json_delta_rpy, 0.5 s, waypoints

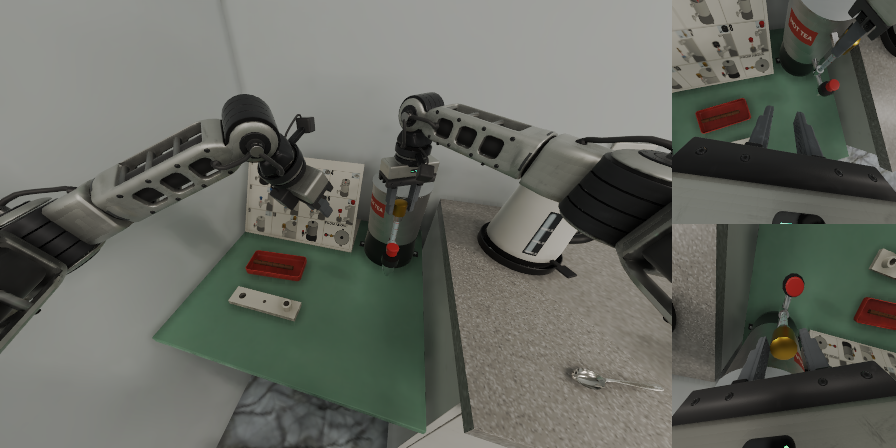R 575 -107 269, 0 0 -100, -33 94 0, 43. L 490 73 319, 43 -30 -85, -57 -82 0, 29. Base. Head 5 40. Camera 125 7 583, 76 7 -64, 9 -100 0

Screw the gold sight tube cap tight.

{"right": {"position": {"x": -0.1, "y": 0.0, "z": 0.2}, "rotation": {"roll": 0.0, "pitch": 0.0, "yaw": 5.8}, "grip": 0.03}, "base": {"forward": 0.1, "left": 0.0, "turn_left": 0.0}, "head": {"pan": 0.0, "tilt": -0.1}}
